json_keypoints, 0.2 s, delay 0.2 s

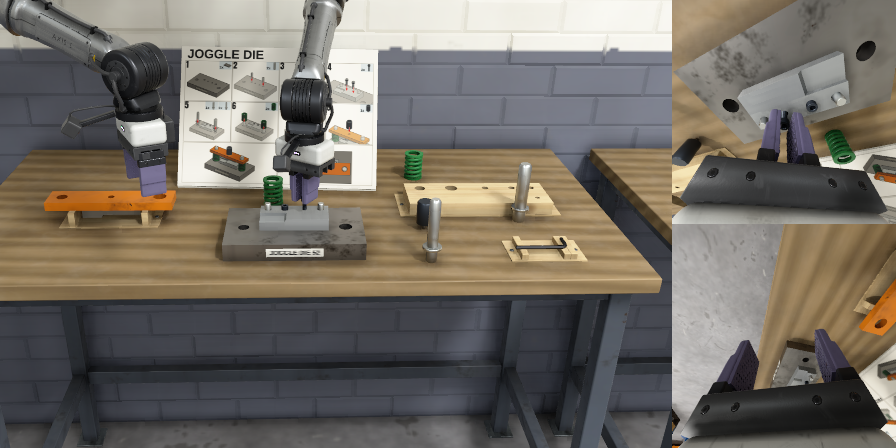R 55 -224 174, -1 -1 -100, -98 -18 1, 70. L -6 56 86, 0 0 -100, -76 -64 0, 12. Base. Camera 1181 -300 636, -85 30 -44, 32 95 2
{"right": {"points": [55.4, -223.5, 294.4, 99.0, -216.2, 174.1, 10.5, -232.0, 174.7]}, "left": {"points": [-5.6, 56.1, 206.2, -17.9, 45.6, 86.2, 6.6, 66.3, 86.2]}, "base": [0.0, 0.0, 0.000]}

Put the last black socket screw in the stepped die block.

{"right": {"points": [55.5, -223.4, 294.4, 99.0, -216.1, 174.1, 10.5, -232.0, 174.7]}, "left": {"points": [-5.5, 56.2, 196.9, -13.2, 49.6, 77.0, 2.1, 62.5, 76.9]}, "base": [-0.1, -0.2, 0.000]}
